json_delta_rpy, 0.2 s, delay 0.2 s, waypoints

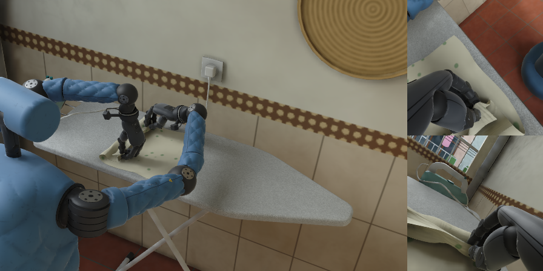R 704 -103 906, 0 48 -88, 25 85 46, 0, tips 17 46 120, 25 61 125, 6 63 126, -13 55 121. L 513 -98 909, 0 52 -85, 1 85 52, 0, tips 16 -49 121, 25 -64 123, 6 -61 126, -14 -61 121. Camera -645 -861 1930, 77 31 -56, 42 -91 7

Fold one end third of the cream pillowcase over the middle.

{"right": {"position": {"x": -1.3, "y": -12.0, "z": 0.0}, "rotation": {"roll": -11.8, "pitch": 0.0, "yaw": 0.0}, "grip": 0.19, "thumb": {"thumb_x": 0.1, "thumb_y": -18.0, "thumb_z": 4.5}, "index": {"index_x": 0.0, "index_y": 3.0, "index_z": -1.0}, "middle": {"middle_x": 0.0, "middle_y": -0.4, "middle_z": -1.8}, "ring": {"ring_x": -1.0, "ring_y": 8.0, "ring_z": 0.0}}, "left": {"position": {"x": -0.8, "y": -22.6, "z": 0.0}, "rotation": {"roll": -14.6, "pitch": 0.3, "yaw": -0.1}, "grip": 0.19, "thumb": {"thumb_x": 1.0, "thumb_y": 21.0, "thumb_z": 3.0}, "index": {"index_x": 0.1, "index_y": 1.5, "index_z": 0.9}, "middle": {"middle_x": 0.0, "middle_y": -1.6, "middle_z": -1.7}, "ring": {"ring_x": 0.1, "ring_y": -3.1, "ring_z": 0.0}}}
